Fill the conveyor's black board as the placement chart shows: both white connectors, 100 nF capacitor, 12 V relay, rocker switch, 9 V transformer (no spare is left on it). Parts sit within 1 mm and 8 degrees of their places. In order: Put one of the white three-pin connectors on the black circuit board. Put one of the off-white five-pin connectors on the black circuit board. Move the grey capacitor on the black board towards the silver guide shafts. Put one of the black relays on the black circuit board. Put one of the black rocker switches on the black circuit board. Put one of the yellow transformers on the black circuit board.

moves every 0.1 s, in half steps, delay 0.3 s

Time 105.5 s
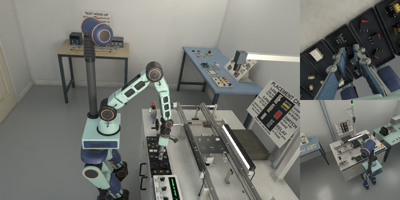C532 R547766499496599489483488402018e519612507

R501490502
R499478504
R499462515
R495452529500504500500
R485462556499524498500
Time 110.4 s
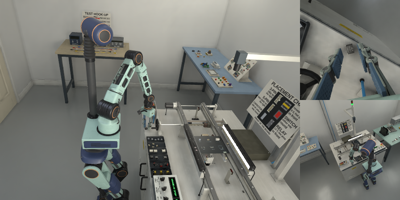C532 R520766576503600500422503563037e488615561

R488480508479474482500
R487504506467460473500
R488514508460452469500
R488514508456452471500
R492514507453454474500
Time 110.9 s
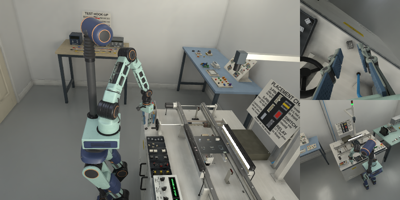C532 R518759577513599490415516550037e467615567

R496514506450456477500
R498512505447458480500
R498512505444460484504
R495512504442464486500e450596526
R493510505440468487500e479586524
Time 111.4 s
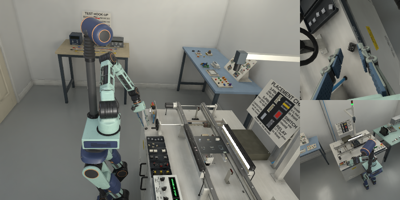C532 R517762578542584466411546502037e441632580

R493508505437472488500e493588523
R492508507435476491500e494594519
R491508505436480493500e494602515
R491510505435484495500e501606510
R491512505437488496503
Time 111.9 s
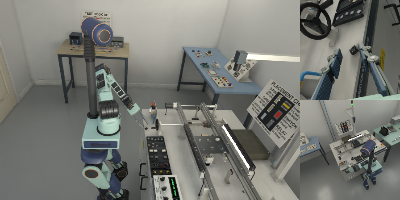C532 R515764580566551445425541448041e430658587

R495512504444492496500
R504510494463496498496
R516512484480500498500
R517510481492500501500
R514508487
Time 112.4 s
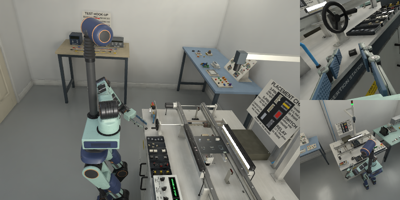C532 R513766582577509436436503423044e432688589

hold
R503502497
R500500500
hold
hold
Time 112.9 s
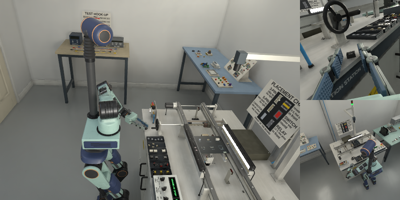C532 R517768579577505436436499423038e434690589

hold
R503502497500500500491
R505502496
hold
R502500499
hold
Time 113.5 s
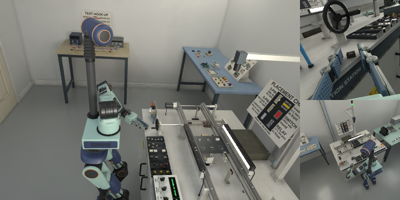C532 R517768578577505436436499423031e434691589

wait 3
R500502500
R499506498
R499510498
R499512498
R500500500
hold
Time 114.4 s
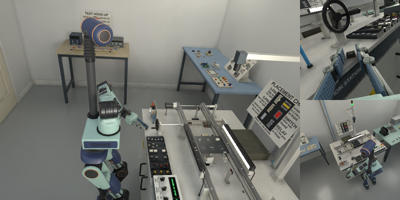C532 R517769578577505436436499423029e434692589

hold
hold
hold
hold
R500500500500500500484
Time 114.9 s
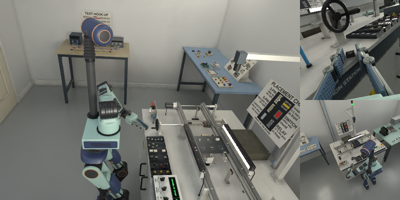C532 R517769578577505436436499423029e434691589

hold
hold
hold
hold
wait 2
R500500500500500500490
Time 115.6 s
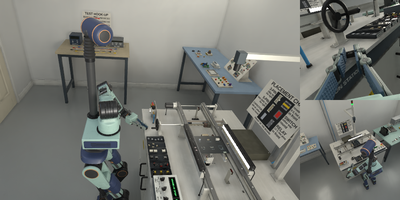C532 R517769578577505436436499423019e434691589

hold
hold
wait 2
Re507494502
Re533486510
Re551480514
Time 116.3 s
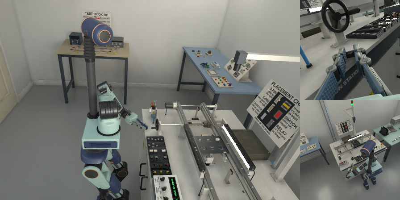C532 R517769578577505436436499423019e434691589

Re564478514
Re572478511
Re568486508
Re569490504
Re572494500
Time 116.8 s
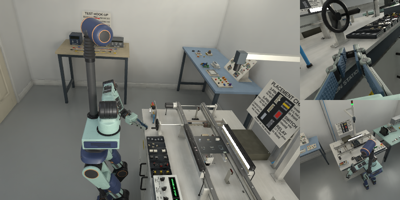C532 R517769578577505436436499423019e448686593

R502498499e561496498
R501488497e534490499
R501474496
R503454490
R510436480
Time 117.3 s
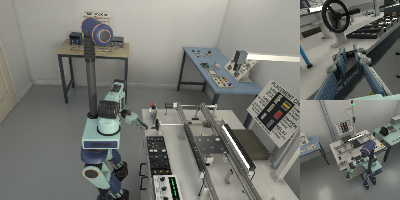C532 R517769578577505436436499423019e462684593

R517418469503502501500
R521408463507502502500
R524404460515502506500
R525404457520504510500
R527404455526504514500
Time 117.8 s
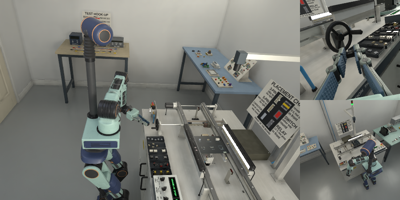C532 R520752572577507437436499423019e465668592

R531408455531504515500
R539410453532506514500
R544416451532508514500
R545420453531508515500
R548422449531508515500
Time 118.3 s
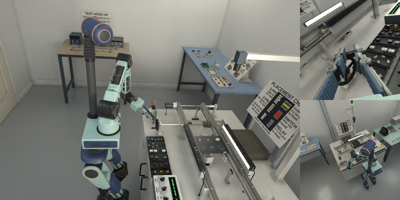C532 R529724559573534441434512426019e473619570

R554430449531508517500
R560444452531508517500
R567458454529510515500
R575472453529510515500
R579486454529510517500
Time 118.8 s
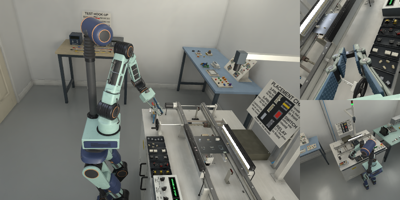C532 R544705545561562450426522436019e473594534

R583496452529510517500
R588504455529512517500
R589510458529512517500
R589516457527512518500
R590524454527512518500
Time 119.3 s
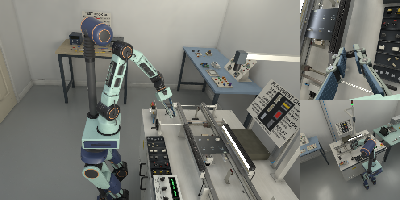C532 R566702532543583464416523452019e476591520

R586532455526512521500
R582536457526514521500
R576534457526514521500
R570530457525514523500
R565530461525514523500
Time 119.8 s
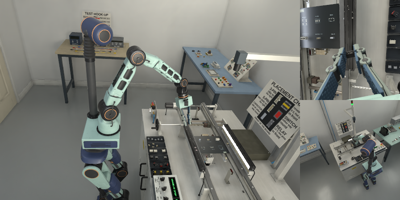C532 R589709521522596483406516469019e498598517

R560532460522516520500
R557532451516518516500
R552536442512514511500
R544544438506508506500
R533550448
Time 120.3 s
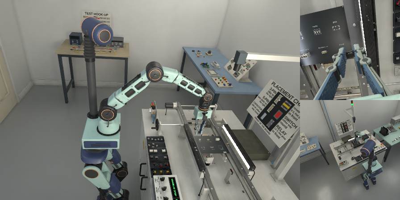C532 R607718508501600502401501485019e523617506

R517554471
R507546489
R502532499
R503516503499500498500
R501508502
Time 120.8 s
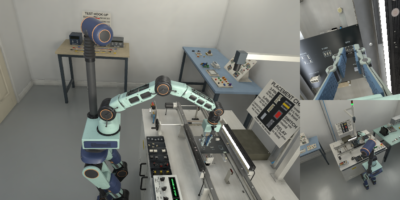C532 R614731498498600505401498489019e533629499

hold
hold
hold
hold
R502504499
R502508499
